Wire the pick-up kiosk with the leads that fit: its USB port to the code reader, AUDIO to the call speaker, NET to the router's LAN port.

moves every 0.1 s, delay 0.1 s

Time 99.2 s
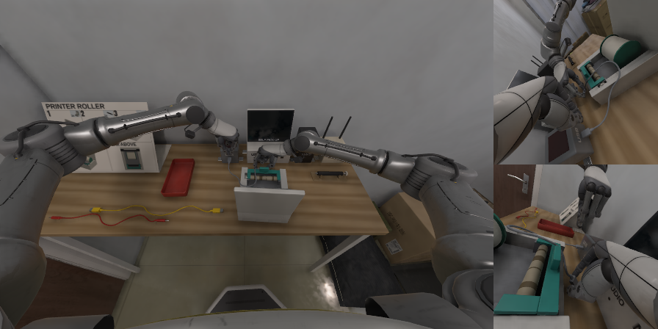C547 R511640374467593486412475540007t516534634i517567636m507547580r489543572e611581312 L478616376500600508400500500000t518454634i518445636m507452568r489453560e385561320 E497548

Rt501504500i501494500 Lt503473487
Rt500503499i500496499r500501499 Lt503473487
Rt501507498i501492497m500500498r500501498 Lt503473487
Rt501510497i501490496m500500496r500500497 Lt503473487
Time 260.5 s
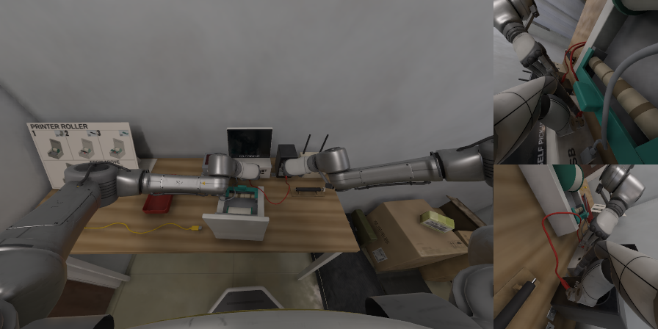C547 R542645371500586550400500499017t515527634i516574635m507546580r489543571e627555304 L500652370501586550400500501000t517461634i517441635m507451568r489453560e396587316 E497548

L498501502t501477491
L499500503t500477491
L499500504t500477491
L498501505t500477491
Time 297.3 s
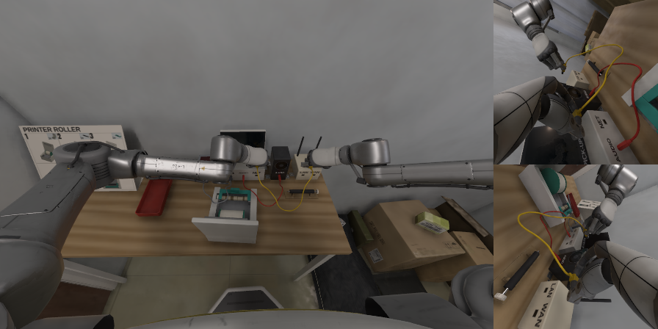C547 R564633368497585553401493507002t518538622i521564624m507548568r489547561e638546286 L507633368503586551400504499003t518462622i519436624m507451568r489453560e397578321 E497548

R501526496t502517493 L501528494t498489496i501511495
R499516497t502517493 L499517496t498493497i500507497
L499507498t498493497
R499500499 Lt498492497
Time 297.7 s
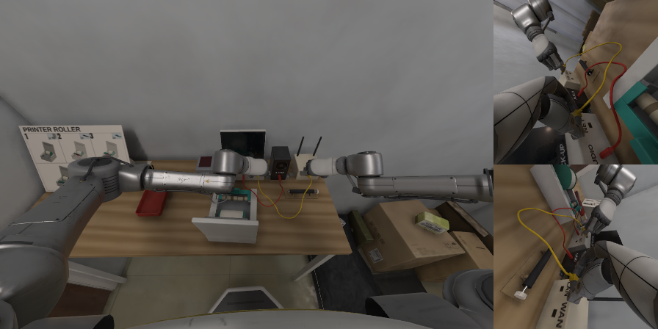C547 R564642367497585552401493507002t518538622i521564624m507548568r489547561e639554285 L508642367503586551400505499003t518463622i519436624m507451568r489453560e398585318 E497548

Lt498492498
Lt498492498
L499499499t498492498
Lt498492497
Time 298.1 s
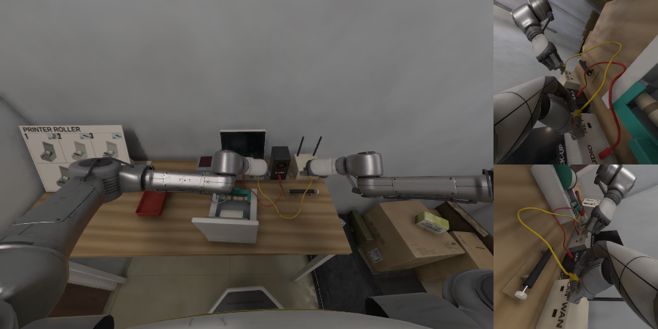C547 R564642368498585553401493507002t518538622i521564624m507548568r489547561e639554285 L508642367504586551400505499003t517463622i519436624m507451568r489453560e398585319 E497548

R498499498 L497499500t498492497
Lt498492497
R498498499 Lt498492497
Lt498492497
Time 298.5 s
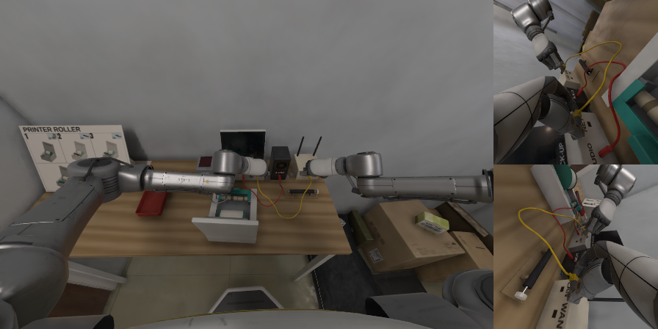C547 R564641368498585553401493507002t518538622i521564624m507548568r489547561e639554285 L507642367503586551400505499003t518463622i519436624m507451568r489453560e398585318 E497548

R499499499 Lt498492498
Lt498492498
R499502498 L500502498t498492498
R499506498 L500505498t499492497
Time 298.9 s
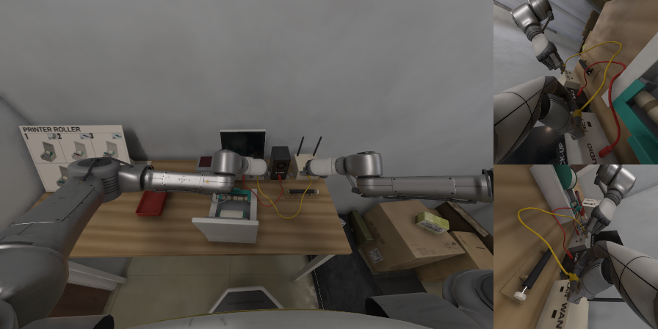C547 R564642368498585553401493507002t518538622i521564624m507548568r489547561e639554285 L507643367503586551400505499003t517463622i519436624m507451568r489453560e398586318 E497548

R499511499500501500500 L500509499t499492497
R499514500 L499512499t499492497
R499516500501501500500 L499515499500500499500t499492497
R499515500501502500500 L499516500500499499500t499492497
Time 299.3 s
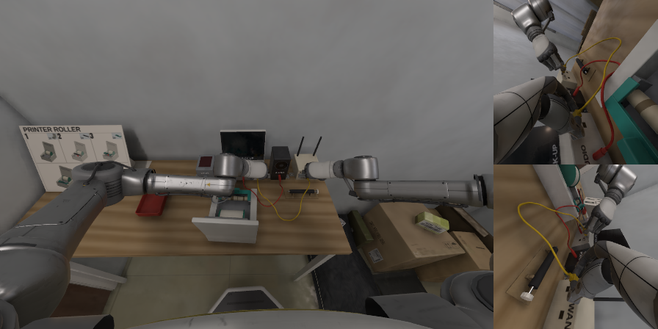C547 R564648368498585553401492508002t518538622i521564624m507548568r489547561e638560285 L508648367504586551400505499003t518463622i519436624m507451568r489453560e399589317 E497548

R499515500 L499515499t499492498
R499515501 L500514498t499492498
R499512502 L499512499t499492498
R498508502 L499508500t499492497
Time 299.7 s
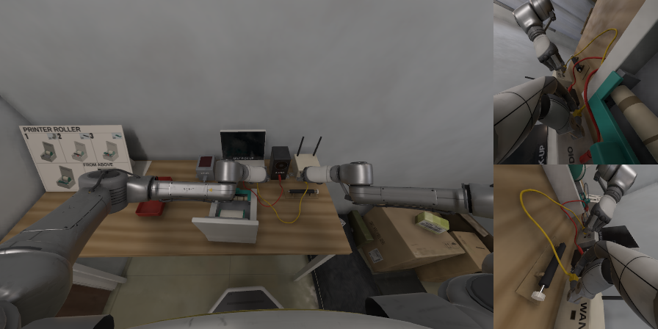C547 R564654369498585553401492510002t518538622i521564624m507548568r489547561e637567285 L508654367504586551400505498003t517463622i519436624m507451568r489453560e400594315 E497548

R499504501 L499504499t499492497
Lt499492497
Lt499492497
L499499499t499492497
R499499499500500499500 Lt499492498
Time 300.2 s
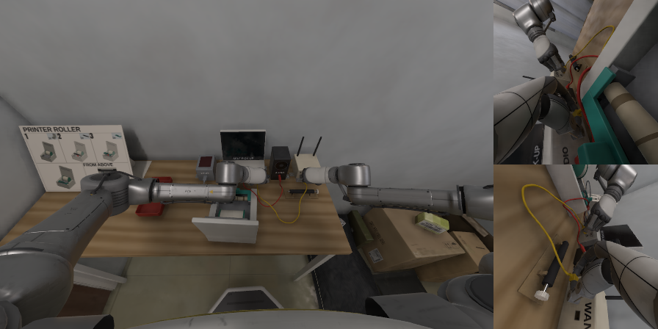C547 R564656369499585553401492510002t518538622i521564624m507548568r489547561e637568285 L508655367504586551400505498003t518463622i519435624m507451568r489453560e400595314 E497548

Rt505517493i501484491 L499499500t499492498
R499498501 L499499501t499492498
Rt505517493 L498499501t499492497
R499498501t505517493 L498500501t499492497
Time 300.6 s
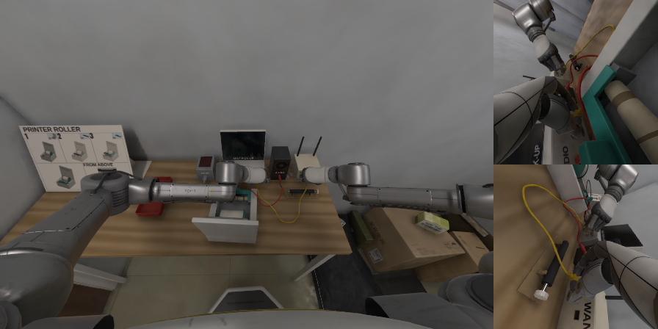C547 R564656370499585553401493510002t518538622i520564624m507548568r489547561e636568286 L508656368504586551400505498003t517463622i519436624m507451568r489453560e401595314 E497548

R499498502t505517493 Lt499492497
R498498502t505517493 L499499500t499492497
R499499501t505517493 Lt499492497
Rt505517493 L499499500t499492498
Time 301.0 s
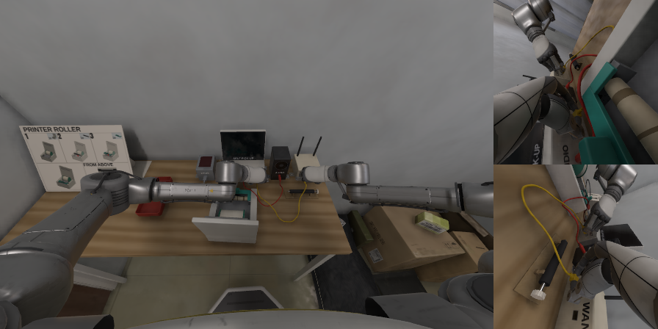C547 R564655371499585553401493510002t518538622i520564624m507548568r489547561e636567287 L507656368504586551400505498003t518463622i519435624m507451568r489453560e401595315 E497548

Rt505517493i502484492 Lt499492498
Rt505517493 Lt499492498
Rt505517493 Lt499492497
Rt505517493 Lt499492497
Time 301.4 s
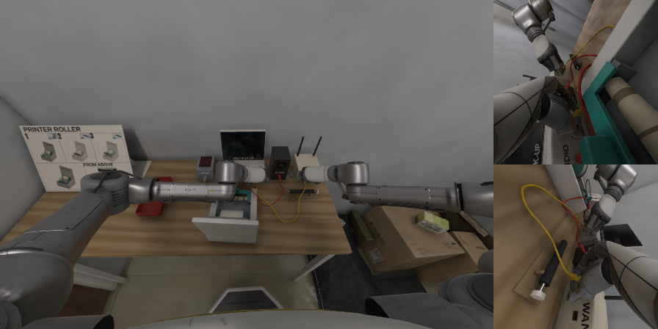C547 R563655371499585553401493510002t518538622i519564624m507548568r489547561e636567287 L507656368504586551400505498003t518463622i519435624m507451568r489453560e401595315 E497548

Rt505517493 Lt499492497
R500499501t505517493 L500499500t499492497
Rt505517493 L500499501t499492498e502497503
R500499502t505517493 Lt499492498
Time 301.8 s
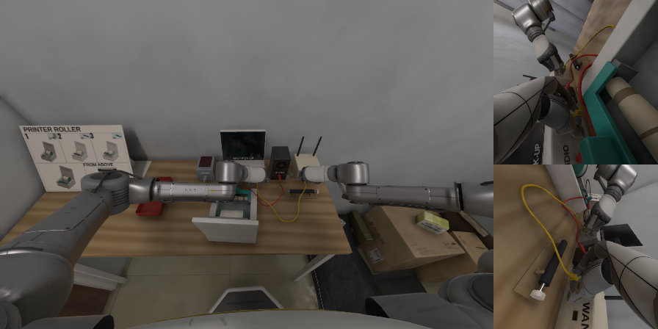C547 R563655371499585553401493510002t518538622i519564624m507548568r489547561e636567287 L508656369504586551400505498003t518463622i519435624m507451568r489453560e401594315 E497548

Rt505517493 L499499501t499491497i500508496
Rt505517493 Lt500489496i501510495
Lt500487495i502511494
Lt500486495i503513494
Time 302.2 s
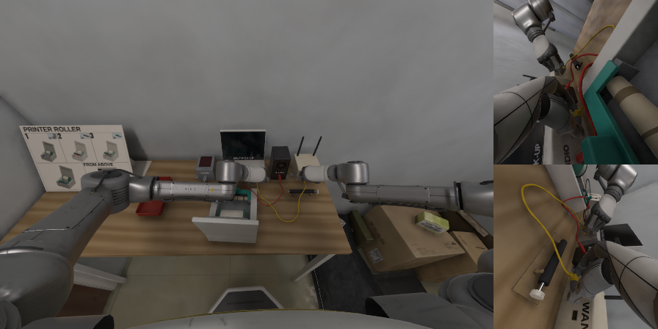C547 R564655371499585553401493510002t518538622i519564624m507548568r489547561e636567287 L508656369504586551400505498003t518462622i519436623m507451568r489453560e401594315 E497548

Lt500484494i502514493
R500499501 L500499501t500482493i502516492
R501499502 L500499502t500483493
R501499503 L500499503t500482493
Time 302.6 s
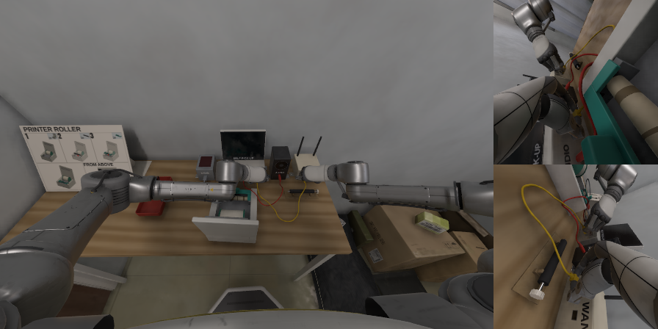C547 R564655372499585553401493510002t518538622i519564624m507548568r489547561e636567288 L508656369504586551400505498003t518462622i519436623m507451568r489453560e401594316 E497548

R501499503 L499499504t500482493
R501499504 L499499504t500482493
R501499505 L500499504t500482493
R500499505 Lt500483493
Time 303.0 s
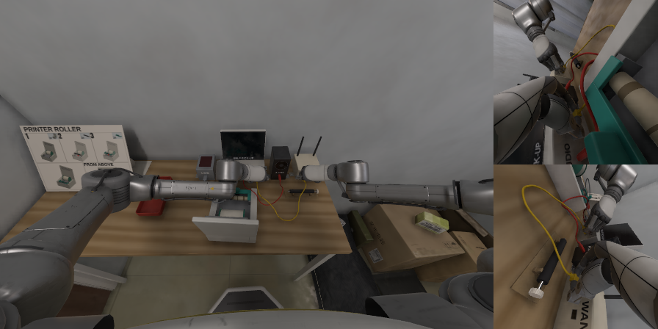C547 R564655373499585553401493509002t518538622i519564624m507548568r489547561e635567289 L508655371504586551400505498003t518462622i519436623m507451568r489453560e402593317 E497548

Lt500483493
Lt500483493
R501499504 Lt500483493
Lt500483494
L499499504t500483494
R500499506 L499499505t500483494
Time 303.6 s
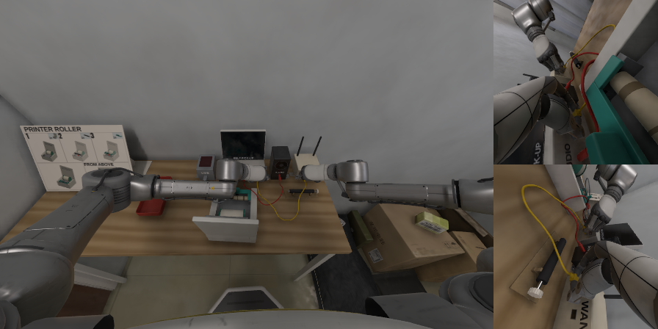C547 R564655373499585553401493509002t518538621i519564624m507548568r489547561e635567289 L508655371504586551400505498003t518463622i519436623m507451568r489453560e402593317 E497548

R500499507 L499500506t500483493
R501499508 L499500507t500483493
L499500507t500483494
Lt500482494i503515493
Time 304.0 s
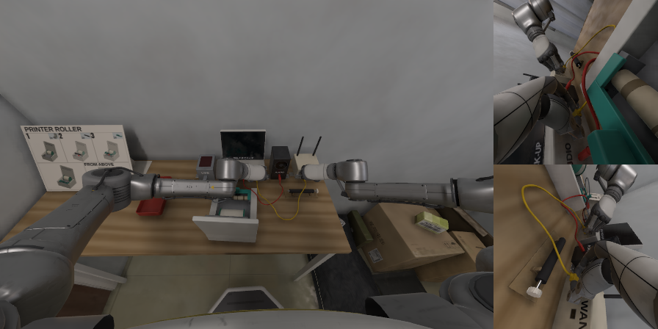C547 R564655374499585553401493509002t518538621i519564624m507548568r489547561e635567291 L508655372504586551400505498003t518463621i519436623m507451568r489453560e402593318 E497548

Lt500482494
Lt500482493
Lt500482493
R500499505 Lt500482493
R501500506 L499500504t500482493
L499500505t500482493
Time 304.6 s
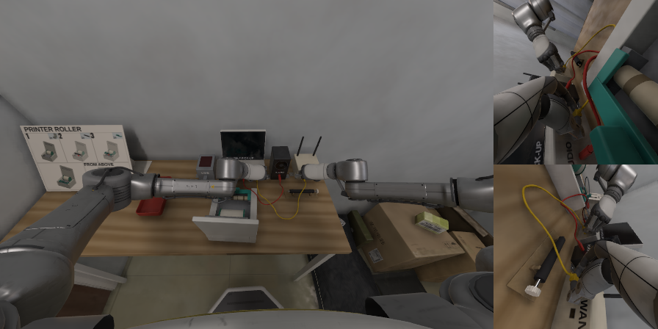C547 R564655374499585553401493509002t518538621i519564624m507548568r489547561e635567291 L508656373504586551400505498003t518463622i520436623m507451568r489453560e402593317 E497548

Lt500482493
Lt500482493
Lt500483494
Lt500482494
R500499505 L500500503t500482493
R500500503 L500500501t500482493
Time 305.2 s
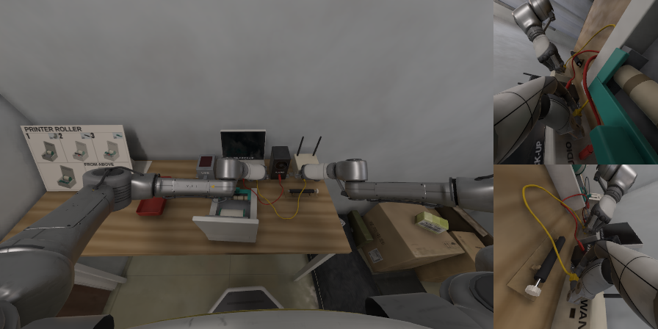C547 R564655375499585553401493509002t518538621i519564624m507548568r489547561e635567291 L508656373504586551400506498003t518462622i520436623m507451568r489453560e402593318 E497548

R500500501 L500500499t500482493
R500500498 L499500497t500482493
R500500498 L499500497t500482493
R500500498 Lt500482493
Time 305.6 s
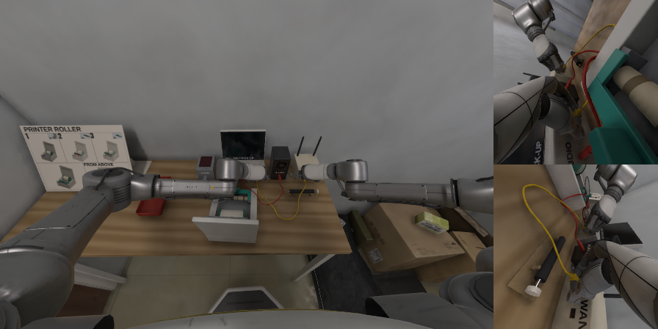C547 R564656373499585553401493509002t518538622i519564624m507548568r489547561e635567289 L507656371504586551400505498003t518462622i519436623m507451568r489453560e402593316 E497548

Lt500482493
Lt500482493
Lt500482493
R500499499t502509497i502491496 Lt500491497i501508497
R500499500t500499500i500499500 Lt500500499i500501500
R500499501i500501500 Lt500501500i500499500
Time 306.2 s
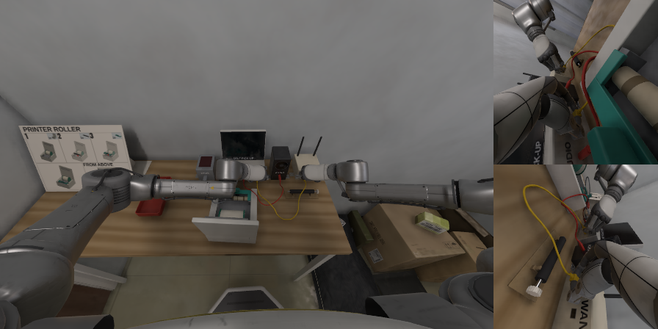C547 R564656373499585553401493509002t518538622i519564624m507548568r489547561e635567288 L508656371504586551400505498003t518462622i519436623m507451568r489453560e402593316 E497548

Rt500499500
Ri500501500 Lt500501500i500499499
Rt500499500
Rt499495500i499505500m500500501 Lt499505500i499495500m500500501
Rt498491500i498509499m500499506r500498505 Lt499508500i499492500m500501506r500502505
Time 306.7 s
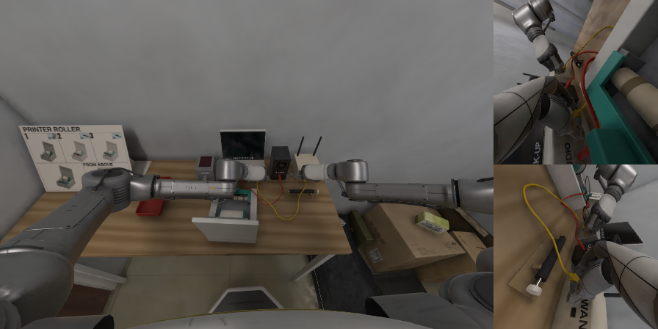C547 R564656373499585553401493510006t517535622i519567624m507548568r489547561e635567289 L507656371504586551400505498007t517465622i519433623m507451568r489453560e401593316 E497548

Ri499509499r500497507 Li499493500m500502508
Ri499504499m500500507r500497507 Li499496500m500502508r500501506
Rm500500506r500499505 Lm500500506r500501506
R499495497i500499500m500500505r500500504 L500495498t500501500r500501505
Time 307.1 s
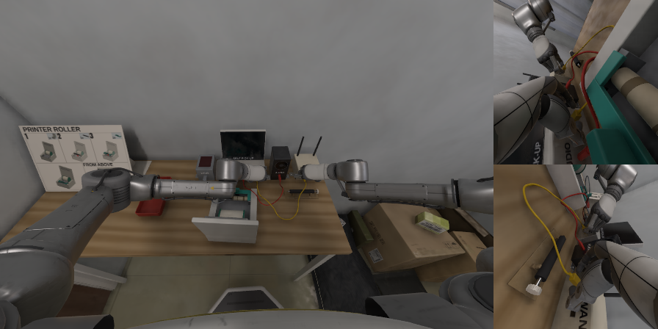C547 R564656373499585553401493510018t516527622i517576623m507548576r489543568e635567289 L507656371504586551400505498017t516472622i518426623m507454577r489455566e401593316 E497548

R499488495 L500489496m500499502r500501504
R500480494 L500481495r500501502
R500473492m500500501 L499473496498500500500m500500501
R500469493 L498468498496500500500
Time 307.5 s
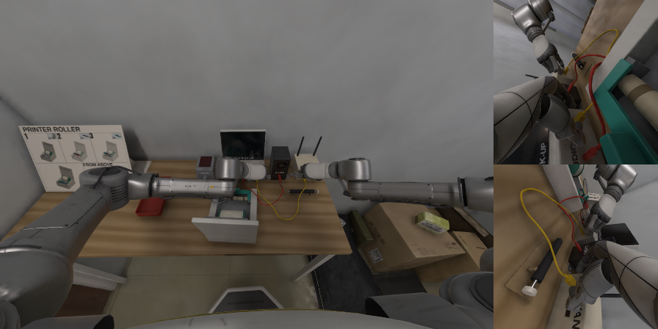C547 R564650372499585553401493510018t516527622i517575623m507547579r489544571e637561287 L508650369504586551400505498018t516473622i517425623m507453579r489456571e400589318 E497548

R499467495 L499466499494501501500
R498468496 L499467500493501501500e501454520
R499468496 L499466501492500501500
R500467496 L499467500493500501500
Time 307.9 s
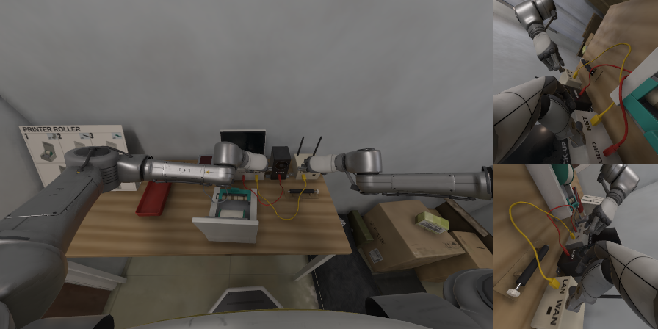C547 R564636370499585553401493510018t516527622i517575623m507547580r489544571e639548286 L508636369503590543400504499018t516473622i517425623m507453580r489457571e399571325 E497548

R499466495 L499466500494501501500
R499471494 L499470499494501501500
R499479495 L499477499495500501500
R499487498 L500486499
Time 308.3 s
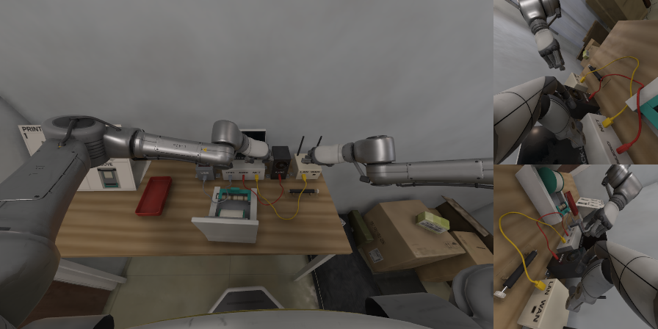C547 R564623368499585553401493510018t516527622i517575623m507547580r489544571e639537284 L507623370502593535400503499018t516473622i517425623m507453580r489457571e400556328 E497548

R499494499 L500494499499500500500
hold
hold
hold
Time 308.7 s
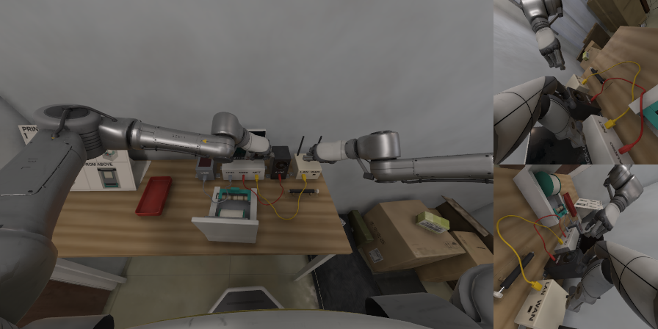C547 R564621368499585553401493510018t516527622i517575623m507547580r489544571e639535284 L508621370502594534400503499018t516473622i517425623m507453580r489457571e400554328 E497548

R499493494t499496500i499504500 L499492496t499504500i499496500
R499486488t499492500i499507500 L499484493t499507500i499493500
R500480481t498490503i499510503 L499475489t498510503i499490503
R500477477t497488506i499510507 L499471487t497513507i499490506
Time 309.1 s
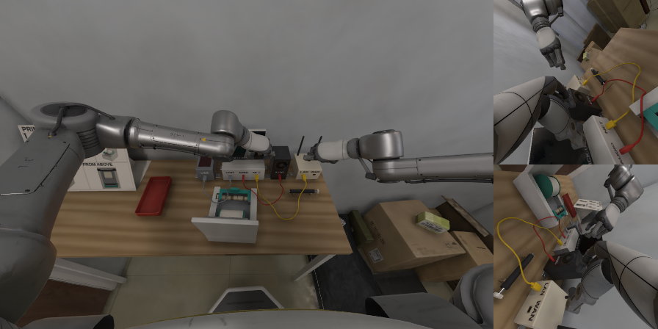C547 R564618366499585553401493510024t515523622i517579623m507547580r489544571e639533281 L508618368502594534400503499024t515477622i517421623m507453580r489457571e399553328 E497548

R500477474t497489509i500509508 L500469485t497513509i500491508
R499479474t498492508i500507507 L500469485t498509507i501495507
R500479474i500504504 L498471483i500495505
R500480473t499498501i500502502 L497472481
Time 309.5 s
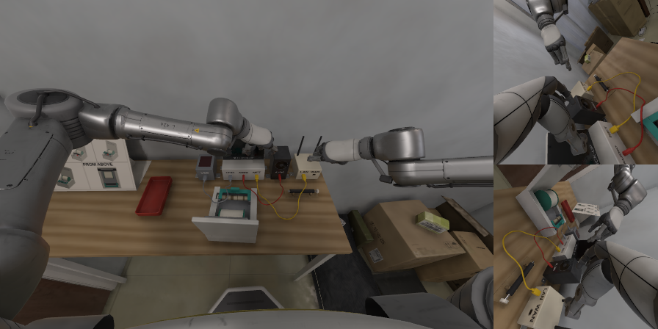C547 R565608355499585553401493510046t512508632i516593633m507547580r489544571e642522270 L508604362502594534400503499046t512492632i517409633m507453580r489457571e396543327 E497548

R501481472 L496474478t500501500
R501482473t500501500 L496475478t500499500
R499486478t500501500 L496480482
R499490484 L497486487
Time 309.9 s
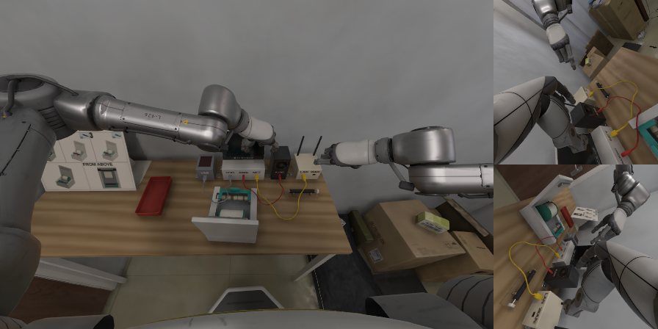C547 R566600344499584554401493510046t512508633i516594634m507547580r489544571e643517259 L506593354502594534400503499047t512492633i516406635m507453580r489457571e393537326 E497548

R499495492 L498493493
R499498497
hold
hold
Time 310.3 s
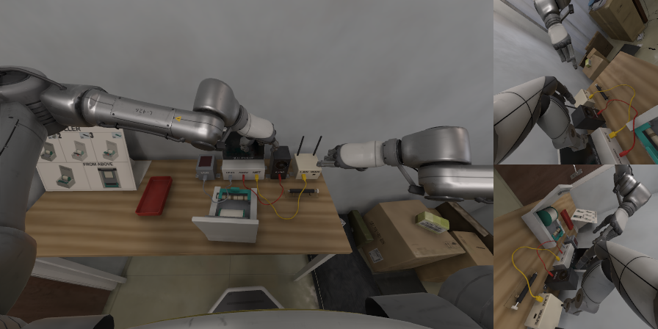C547 R565599341499585553401493510046t512509633i516594634m507547580r489544571e643516257 L506591352502594534400503499046t512491633i516406635m507453580r489457571e393536326 E497548

hold
hold
hold
hold
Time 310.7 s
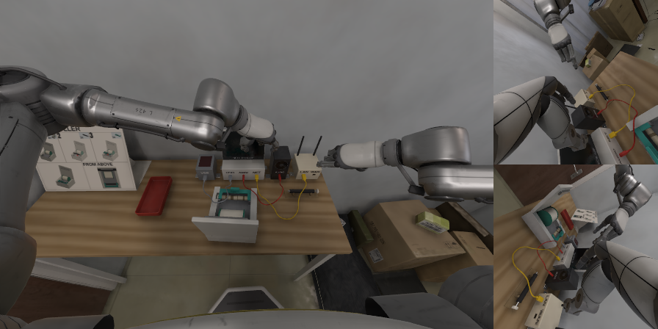C547 R565599341499585553401493510046t512509633i516594634m507547580r489544571e643516257 L506591352502594534400502499046t512491633i516406635m507453580r489457571e393535325 E497548

hold
hold
hold
L499499498
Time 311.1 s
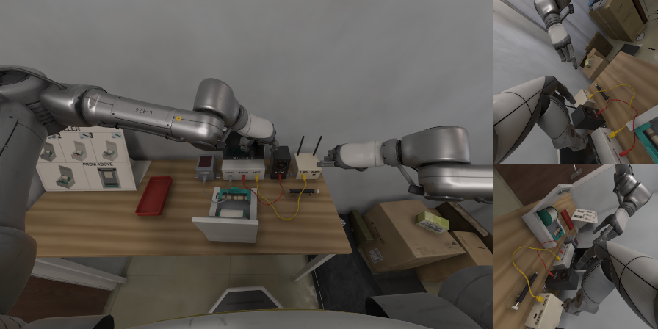C547 R565599341499585553401493510046t512509633i516594634m507547580r489544571e643516256 L506591352502594534400502499046t512491633i516406635m507453580r489457571e393535325 E497548

hold
hold
hold
hold
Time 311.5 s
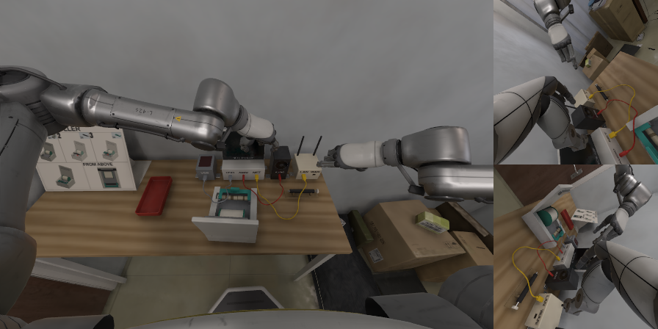C547 R565599341499585553401493510046t512509633i516594634m507547580r489544571e643516257 L506591352502594534400502499046t512491633i516406635m507453580r489457571e393535325 E497548

done
